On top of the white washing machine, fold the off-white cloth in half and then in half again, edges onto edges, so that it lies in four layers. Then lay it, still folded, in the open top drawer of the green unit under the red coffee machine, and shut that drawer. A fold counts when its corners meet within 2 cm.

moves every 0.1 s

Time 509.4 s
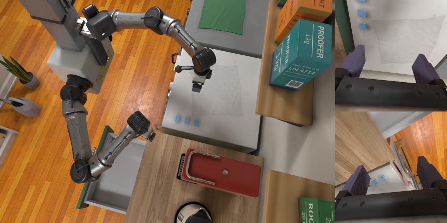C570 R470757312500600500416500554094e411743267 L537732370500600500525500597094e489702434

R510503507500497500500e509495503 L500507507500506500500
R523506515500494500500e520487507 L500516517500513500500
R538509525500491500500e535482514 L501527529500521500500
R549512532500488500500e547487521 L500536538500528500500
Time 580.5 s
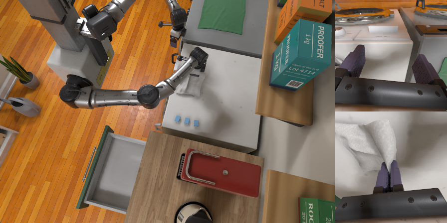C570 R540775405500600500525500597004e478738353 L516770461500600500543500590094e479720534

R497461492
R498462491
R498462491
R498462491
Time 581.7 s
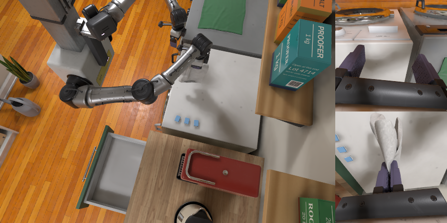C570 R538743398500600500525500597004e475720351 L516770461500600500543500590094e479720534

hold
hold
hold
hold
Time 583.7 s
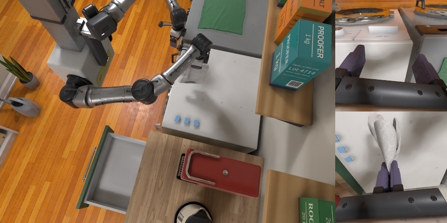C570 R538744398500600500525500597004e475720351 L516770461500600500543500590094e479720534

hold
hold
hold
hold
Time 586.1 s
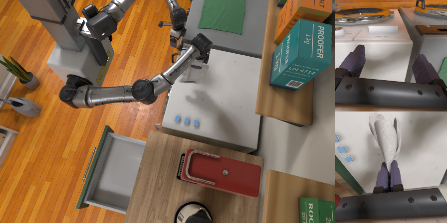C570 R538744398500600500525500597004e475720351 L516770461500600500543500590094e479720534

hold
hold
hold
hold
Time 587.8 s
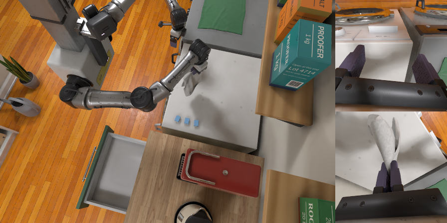C570 R536744390500600501430500572004e474720341 L516770461500600500543500590094e479720534

R497500489500457500500e497497488 Le499497499
R496500488500458500500
R496501488499458500500
R496502486500458500500e495497484
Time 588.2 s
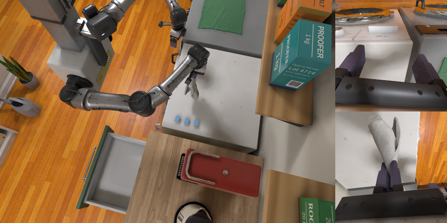C570 R534744385500600500401500516004e473720336 L516770461500600500543500590094e479719534

R495502485500457500500e494494483
R495501483500458500500e495499483
R495502484500458500500e496503484
R496503485500458500500
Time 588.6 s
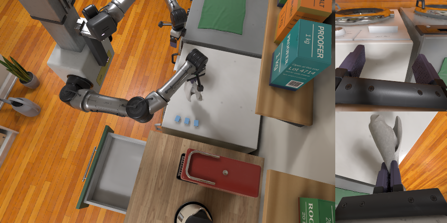C570 R532745378500600500411500454004e470720328 L516770461500600500543500590094e479719534

R495503484500458500500
R495502484500458500500e493496484
R496502485500460500500e492493485
R497501488500468500500e495497489
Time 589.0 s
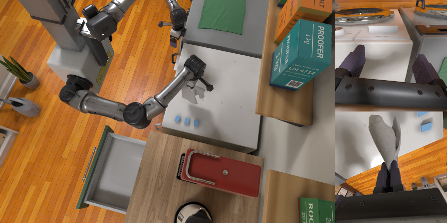C570 R530746372500600500448500415004e468719322 L516770461500600500543500590094e479719534

R498501493500478500500
R499500496500488500500
R499500499
hold
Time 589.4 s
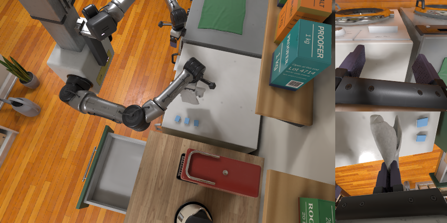C570 R529746369500600500474500403004e467720319 L516770461500600500543500590094e479719534

hold
hold
hold
hold
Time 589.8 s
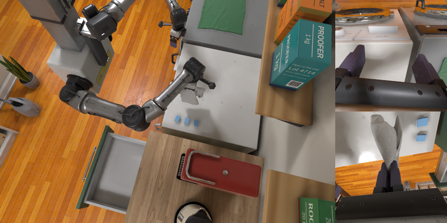C570 R529746369500600500474500404004e467720319 L516770461500600500543500590094e479719534

hold
hold
hold
hold
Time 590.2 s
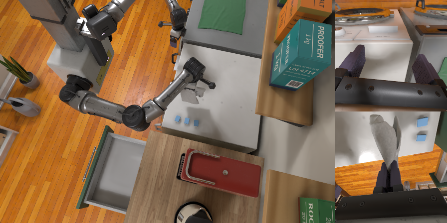C570 R529746369500600500474500404004e467720320 L516770461500600500543500590094e479719534

hold
hold
hold
hold
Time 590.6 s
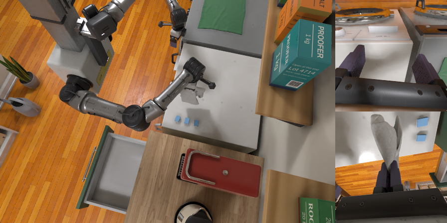C570 R529746369500600500474500404004e467720320 L516770461500600500543500590094e479719534

hold
hold
hold
hold
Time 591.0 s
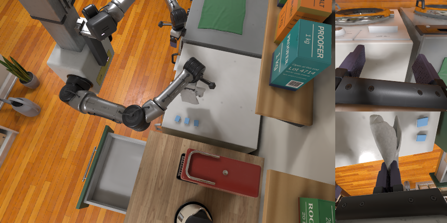C570 R529746369500600500474500404004e467720320 L516770461500600500543500590094e479719534

hold
R501505503
R502511508
R504518515
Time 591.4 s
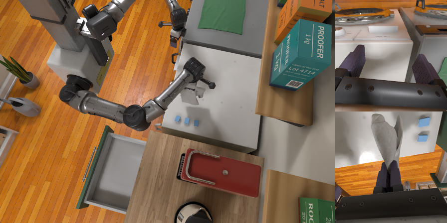C570 R530748371500600501474500404004e468721320 L516770461500600500543500590094e479719534

R505523519
R505526523
R506525526
R507524527
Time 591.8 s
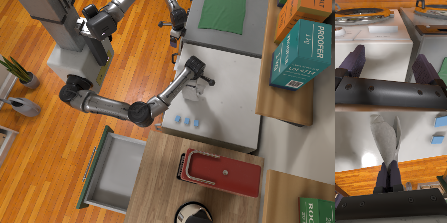C570 R532759380500600500474500404004e472726327 L516770461500600500543500590094e479719534

R507523527
R506524527e507509522
R506524527
R507524526
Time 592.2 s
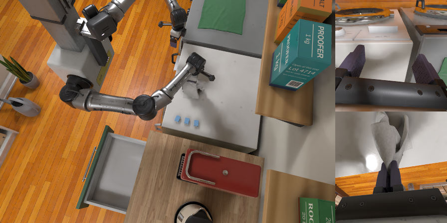C570 R535769392500600500473500404004e475731337 L516770461500600500543500590094e479719534

R507525526
R506526525
R505528523
R505527521
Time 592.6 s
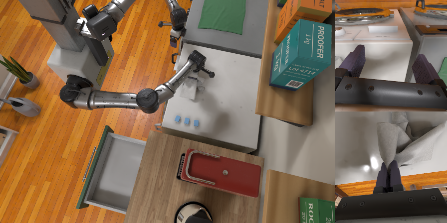C570 R538781403500600500474500404004e478738348 L516770461500600500543500590094e479719534

R505526518
R503523515
R502520511
R502515507
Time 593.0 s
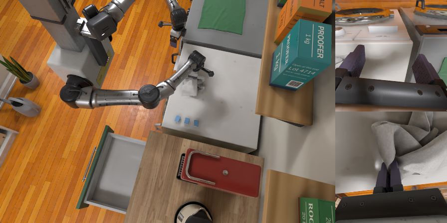C570 R539790409500600500474500404004e478744355 L516770461500600500543500590094e479719534

R502510504e499502505
R501505503
hold
hold
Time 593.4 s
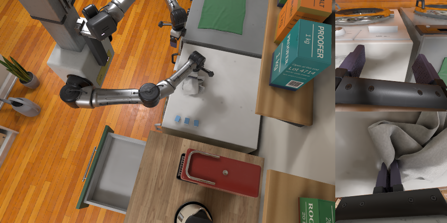C570 R540794411500600501474500404004e478745357 L516770461500600500543500590094e479719534

hold
hold
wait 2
R500501499500500500526
hold
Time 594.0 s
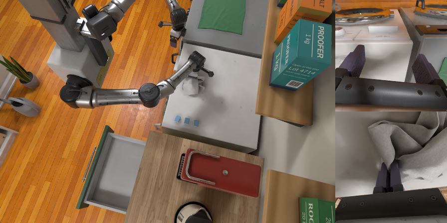C570 R540794411500600501473500404004e478745357 L516770461500600500543500590094e479719534

hold
hold
hold
hold
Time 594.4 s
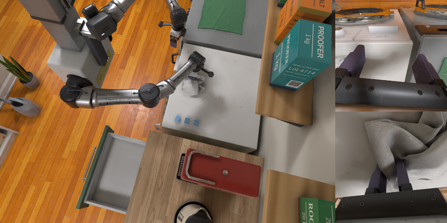C570 R540794411500600501473500404023e478745357 L516770461500600500543500590094e479719534

hold
hold
R500495500
R500488500
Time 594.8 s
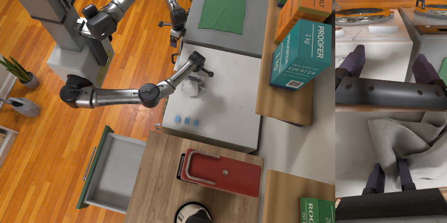C570 R540793411500600500474500404030e478744357 L516770461500600500543500590094e479719534

R498479497500501500500
R493471492500504500500
R483469480500510500500
R472473466500516500500e494481446
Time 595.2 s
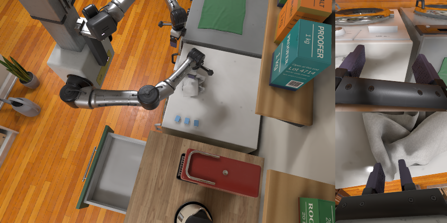C570 R536782407500600500467501406030e478739349 L516770461500600500543500590094e479719534

R463477455500521500500
R459479451500523501500
R458481451500525501500 L501500495500496500488
R457485451500526501500e473490439 L502501487500488500500
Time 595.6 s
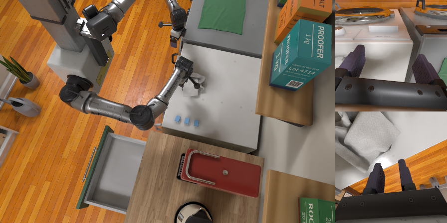C570 R519773387501600500437501422030e470733321 L516770460500600500541500591094e479719533

R454489451500529501500e469490442 L503502473500478500475
R452495451500532501500 L504503459500467500500
R451499452500533501500 L505503451501460500475
R451499452500533501500 L505503449500458500500e524484454
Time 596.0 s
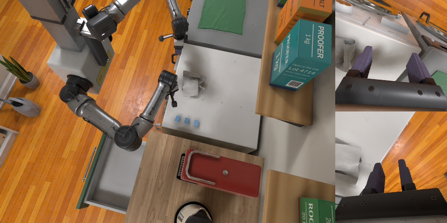C570 R501770369501600500412501452030e455730297 L517771447500600500505500600069e488714519

R451499452501534501500 L505504449500457500482e521484452
R451499453501534501500 L506504449500458500500e519488451
R457499459500529502500 L506506448500459500490e517492449
R468499470500521502500 L507509447500461499500e515495447
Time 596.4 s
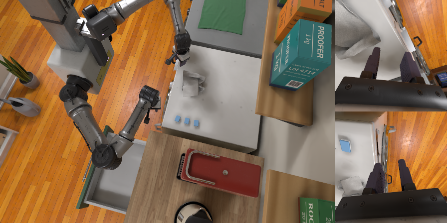C570 R478769347501600500400501504030e434730278 L519773421499600501438499579039e497708497

R481500482500513501500 L509513446500463499492e513498444
R493501492500506500500 L510515445499465499500e511503443
L510515445499466500493e508506443
R500500501 L510516445500466500500
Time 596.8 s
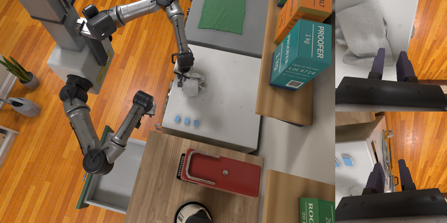C570 R473769342501600500401501516030e427731275 L523779397499600500407499536024e501709472

L509514452500470499500
L506510464499478499500
L504506480499487500500
L502502493
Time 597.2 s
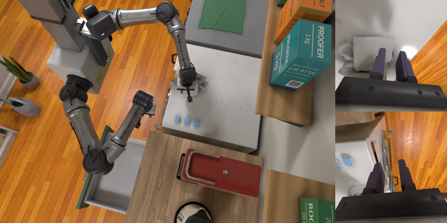C570 R473769342500600500401500516030e428730275 L525784382500600500400500503024e501713455

L501500499500499499500
hold
hold
L500506500500500500503
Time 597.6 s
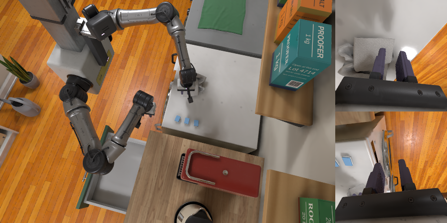C570 R473769342501600500401500516030e428730275 L526784381500600500400500501024e501713455

L500513499500500500504
L500522498
L500526498e502512494
L500523499e502511495
